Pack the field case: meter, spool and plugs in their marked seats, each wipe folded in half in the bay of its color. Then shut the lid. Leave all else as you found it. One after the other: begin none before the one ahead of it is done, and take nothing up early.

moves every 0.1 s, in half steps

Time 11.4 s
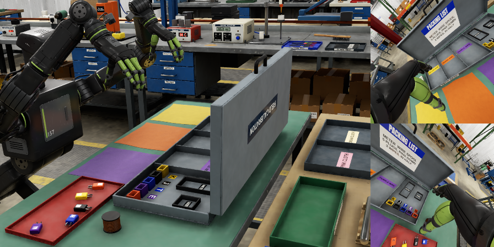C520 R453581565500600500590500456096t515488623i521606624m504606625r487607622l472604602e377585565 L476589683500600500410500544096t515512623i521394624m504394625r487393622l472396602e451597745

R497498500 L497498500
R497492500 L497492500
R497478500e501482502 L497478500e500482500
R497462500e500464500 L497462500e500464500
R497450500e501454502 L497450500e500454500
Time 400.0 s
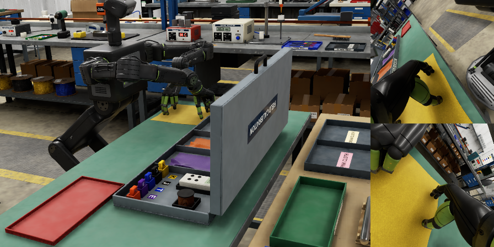C520 R515666740517598495545496589070t515504625i524590626m507590625r490540566l479539560e442597675 L476666759503600497545501589069t515495624i524411626m506411625r490460566l479461559e522616848

R500500503t501511500i499495500m500494499r500500497l500500497 L500498503t501487500i500504500m500506500r500500497l500500498
R501500504t501521499i499490500m500490499 L502498506t501477498i499510500m500511499
R503500508502500499500t502524498i499489500m500489499r500500497 L503500508t502470495i499516499m500515497r500500497l501500497
R503500510t502527495i499486499m499487498r500500497l501500498 L502500509t502473494i499517498m499515497r500500497
R503500510t502525494i499484498m499485497l501501498 L502500509i499515498m499513498r500500497l501499498
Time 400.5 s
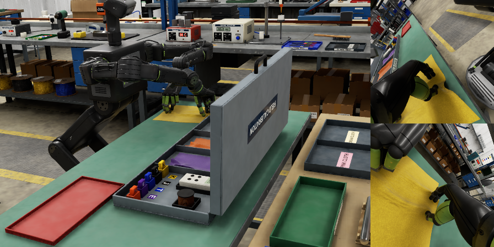C520 R516666741517598496545496589028t516531622i523574625m506574624r490540562l479540556e443597675 L477665760503600497545501589022t517464621i523427625m506427623r490460562l479461556e521616850

R503498510502500499500t499490501i501499500m500500501r500501503l500500502 L503500510t500495499i500509499m500509500r500500497l500500498
R503498510503500498500t498486504i501501501m501501503r500500505l500499504 L504502512t499502502r500500497l500500498
R502498509t499491503i501501501m501502502r500500503 L503500510t499506503m500502501l500500498
R501498507502500499500t500506500i500495500m500497500r500501498l500500499 L502500509t498518504i501495501m500493502r500500506l500500502
R501500504t500506499i500496499r500500497 Li501494501m500493502r499498505
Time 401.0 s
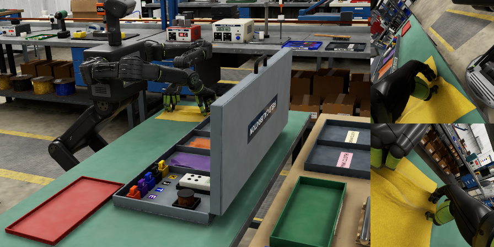C520 R517666743518598497545494589030t515526624i523570625m507571625r490540565l479539559e444597676 L478666763503600497545501589019t516466622i523432624m506434624r491460560l479460554e521616853

Rr500500497 Li501494502r499500506
Rt500501500m500499500r500500497l500500498 Lr500500502l500500502
Rr500501498l500501498
Rt500499500r500501500l500500499 Li501495501r500500501l500500502
Rt500501500l501500501 Ll500500502
R500500503498496501500t501504499i500499500m500499499l501500500 L497498500
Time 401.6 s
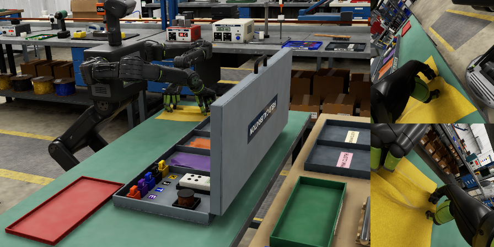C520 R518666743518598497545494589025t515529624i523568625m506569625r490541562l479540556e444598676 L478666763503600497545501589034t515478624i524429626m506428625r490460566l479461559e521616853

R501498504497492502500t500502500m500499500r500500499 L497496500
R501500504495490504500t500503500l500501499 L499492498i501496500
R500500503496490501500t500504499i500498500m500498500r500500498l500501498 L500490500
R497500500t501507499i500497500m500497499r500500497 L500488500i500502499
R496500498500496500500t501509498i500495500m500496499l500500498 L499488498500498500500t500502500i499502499m500499500
